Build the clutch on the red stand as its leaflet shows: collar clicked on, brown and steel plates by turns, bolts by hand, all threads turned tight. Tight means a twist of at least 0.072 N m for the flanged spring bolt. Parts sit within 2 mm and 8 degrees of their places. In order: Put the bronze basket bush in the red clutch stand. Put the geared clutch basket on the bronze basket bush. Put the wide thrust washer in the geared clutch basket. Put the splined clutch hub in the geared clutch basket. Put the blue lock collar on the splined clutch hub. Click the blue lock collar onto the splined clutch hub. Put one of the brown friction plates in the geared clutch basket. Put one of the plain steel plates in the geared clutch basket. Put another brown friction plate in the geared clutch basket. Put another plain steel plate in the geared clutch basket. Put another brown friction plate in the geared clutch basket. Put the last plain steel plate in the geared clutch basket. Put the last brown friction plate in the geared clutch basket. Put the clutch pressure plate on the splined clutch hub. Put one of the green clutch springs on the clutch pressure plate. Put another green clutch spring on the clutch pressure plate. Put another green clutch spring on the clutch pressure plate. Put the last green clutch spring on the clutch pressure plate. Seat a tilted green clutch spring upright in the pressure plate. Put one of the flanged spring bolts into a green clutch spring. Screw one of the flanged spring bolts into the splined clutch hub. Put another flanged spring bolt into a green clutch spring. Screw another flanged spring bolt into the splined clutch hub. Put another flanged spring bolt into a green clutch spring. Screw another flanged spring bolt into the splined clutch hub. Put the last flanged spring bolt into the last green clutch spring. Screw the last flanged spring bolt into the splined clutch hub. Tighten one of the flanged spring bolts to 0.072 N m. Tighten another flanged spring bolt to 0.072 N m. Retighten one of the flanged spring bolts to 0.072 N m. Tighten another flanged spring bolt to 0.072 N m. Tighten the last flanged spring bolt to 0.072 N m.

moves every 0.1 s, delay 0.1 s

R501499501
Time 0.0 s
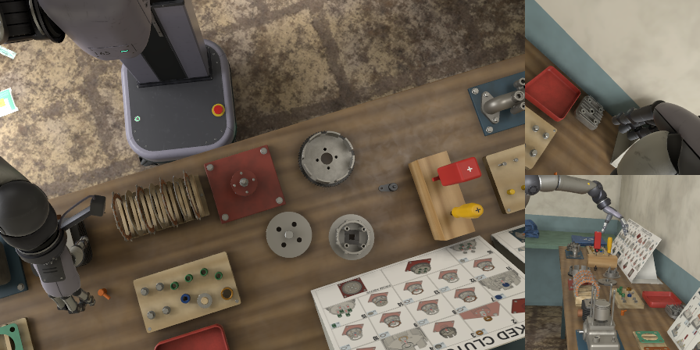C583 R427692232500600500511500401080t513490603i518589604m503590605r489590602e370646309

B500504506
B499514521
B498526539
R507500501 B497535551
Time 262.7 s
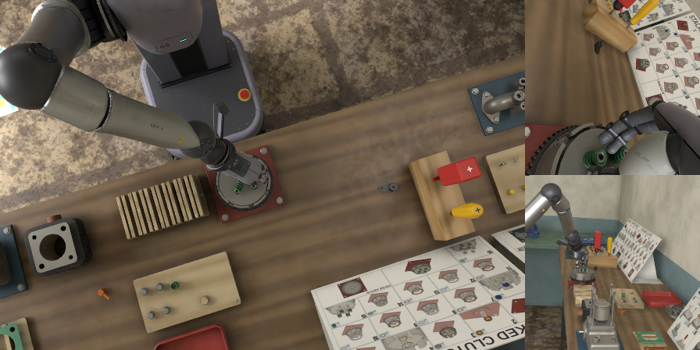C583 R492752282500600500589500454024t512520605i520557606m505557606r492534551e418657303

hold
R500494501e501495506
R500484501r500500501e498490512
R494481491t500498500i500501500m500502500e487494506
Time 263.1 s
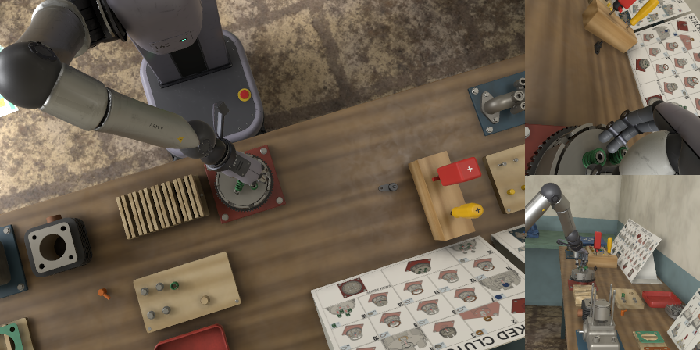C583 R492751282500600500589500454023t513522605i520558606m505557606r492534555e418657303

R483490475500499500500e471508488
R472501459e457524472
R465509450500498500500
R463510447500498500500
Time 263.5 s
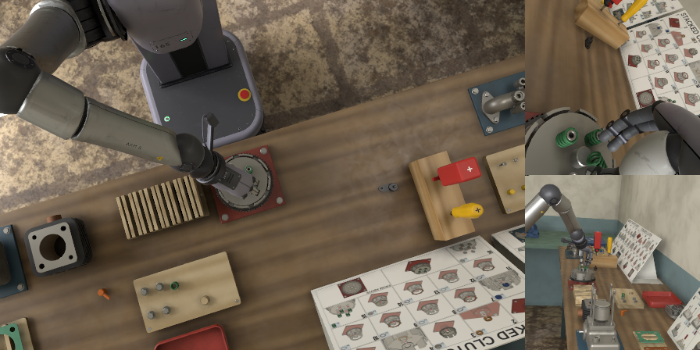C583 R486748273500600500589500455026t513520605i520558606m505559606r492534555e410658301

R463510448499497501500
R464510449
R463510449499498501500
R463510449500498500500
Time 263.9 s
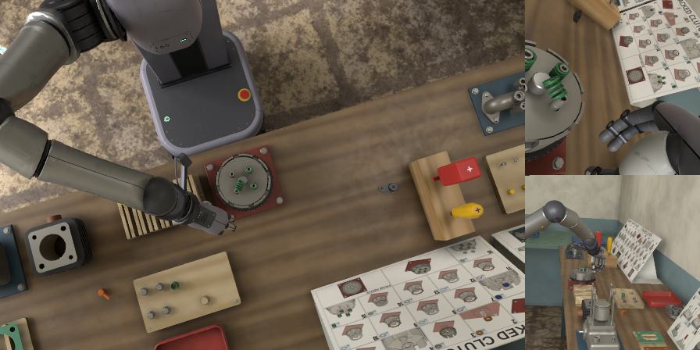C583 R473752254500600500590500457026t513520605i520558606m505559606r492534555e393672290

R463510449500498500500
R464510449500497500500
R464510448
R464510449499498500500
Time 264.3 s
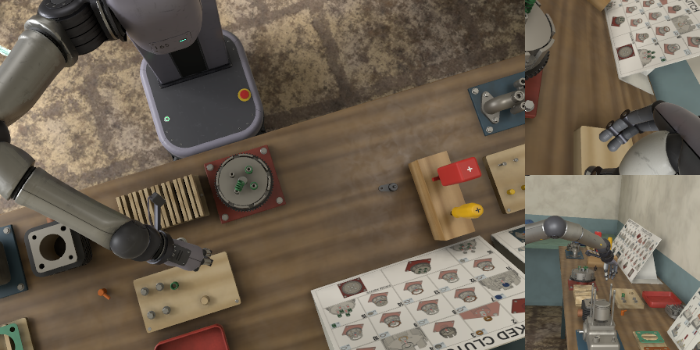C583 R461756236500600501591500459026t513520605i520558606m505559606r492534555e383686286

R464510449499498501500
R471508459499498500500
R483505475
hold
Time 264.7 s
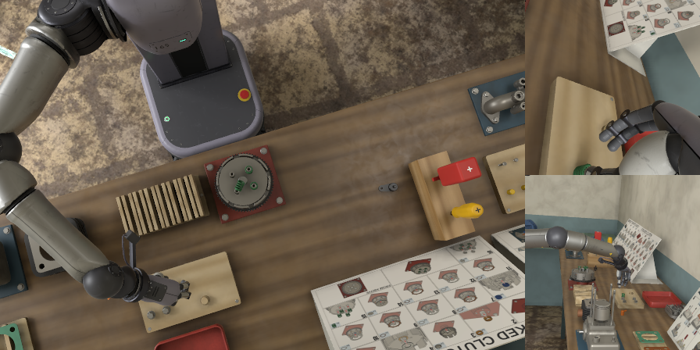C583 R450759219500600501592500462026t513520605i520558606m505559606r492534555e383696283

hold
hold
R500499501
R500501501
R500510501
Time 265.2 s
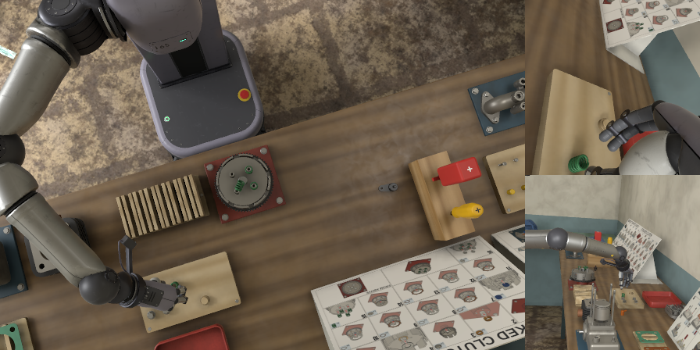C583 R449759218500600500592500462026t513520605i520558606m505559606r492534555e384698283

R500520501500500501500
R500524500e502514497
R501520500
R501512501
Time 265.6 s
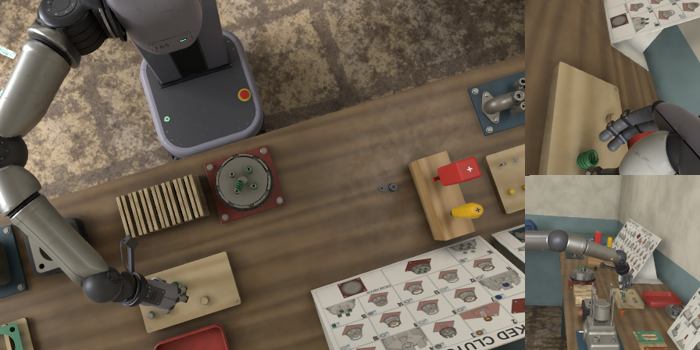C583 R448765218500600500592500462026t513520605i520558606m505559606r492534555e384701282

hold
hold
Rt500505500i500494500m500495500
Rt500506500i500493500m500494500
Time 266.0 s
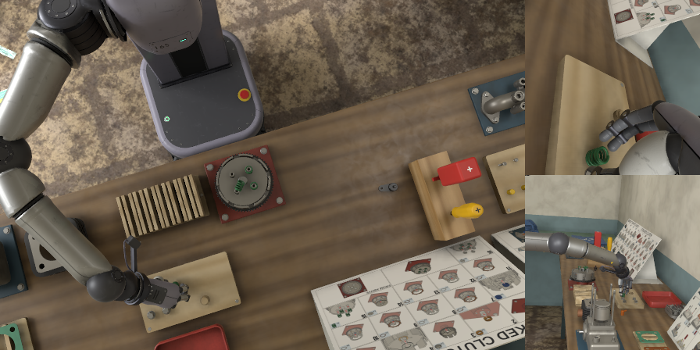C583 R449768218500600500592500462026t513520605i520558606m505559606r492534555e385703282

Rm500494500
Rt500505500i500493500m500494500
Rt500504500i500493500m500494500
Rt500504500i500493499m500494499
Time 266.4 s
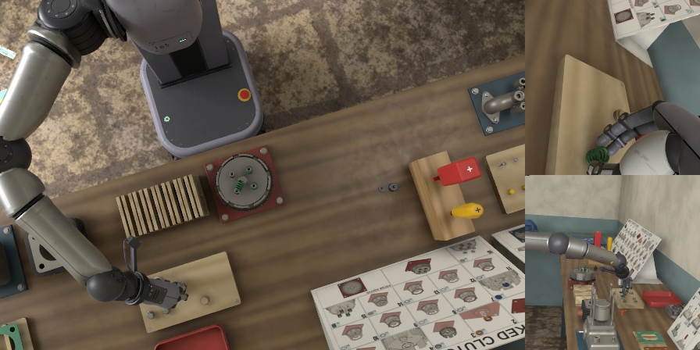C583 R449768218500600500592500462014t513525605i520551606m505552606r492534555e385703282

Rt500501499i499496499m500498499
Rt501507498m500497498
Rt501510497i499497499r500500497
hold
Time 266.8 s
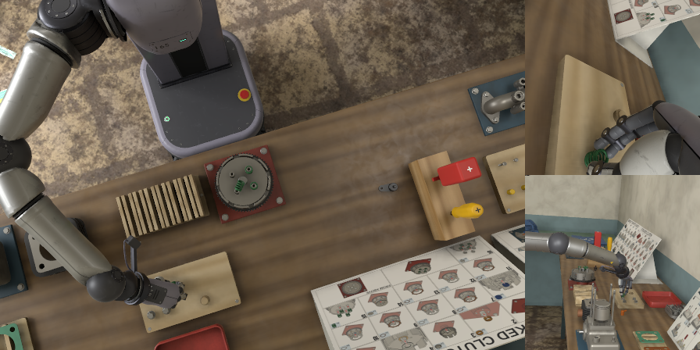C583 R449768218500600500592500462011t512525605i520547606m505550606r492534555e385703282

Rm500496499
Ri499496498m500496498r500500498
Rr500500498
hold
